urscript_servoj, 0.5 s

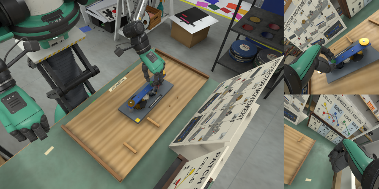R joints 93 66 -67 107 -108 82 -141, 531 -280 263, 0 0 -100, 100 0 0, 0, tips 21 44 80, 17 48 124, 6 44 75, -10 40 66, -22 38 59. L joints 120 44 -124 114 61 -61 86, 518 143 101, -2 1 -100, -100 -9 2, 13, tips 15 -33 124, 24 -60 126, 6 -61 126, -10 -43 56, -22 -42 51. Torso joints 275. Base. Camera 875 -282 724, -43 44 -79, 71 70 1
servoj([1.6281, 1.1602, -1.1722, 1.8749, -1.8848, 1.4234, -2.4572]) # right
rq_move(255) # right
set_thumb([0.021, 0.044, 0.080]) # right
set_index([0.017, 0.048, 0.124]) # right
set_middle([0.006, 0.044, 0.075]) # right
set_ring([-0.010, 0.040, 0.066]) # right
set_little([-0.022, 0.038, 0.059]) # right
servoj([2.0930, 0.7635, -2.1675, 1.9880, 1.0676, -1.0569, 1.4924]) # left
rq_move(220) # left
set_thumb([0.015, -0.033, 0.124]) # left
set_index([0.024, -0.060, 0.126]) # left
set_middle([0.006, -0.061, 0.126]) # left
set_ring([-0.010, -0.043, 0.056]) # left
set_little([-0.022, -0.042, 0.051]) # left
set_torso([0.275])
set_base([0.000, 0.000, 0.0000])

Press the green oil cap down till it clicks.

set_index([0.017, 0.047, 0.125]) # right
set_little([-0.022, 0.038, 0.060]) # right
servoj([2.1295, 0.8028, -2.1513, 2.0328, 1.0959, -1.0893, 1.4700]) # left
rq_move(181) # left
set_thumb([0.015, -0.026, 0.124]) # left
set_index([0.024, -0.068, 0.126]) # left
set_middle([0.006, -0.069, 0.126]) # left
set_ring([-0.010, -0.041, 0.064]) # left
set_little([-0.021, -0.038, 0.057]) # left
set_base([0.000, 0.000, 0.0002])
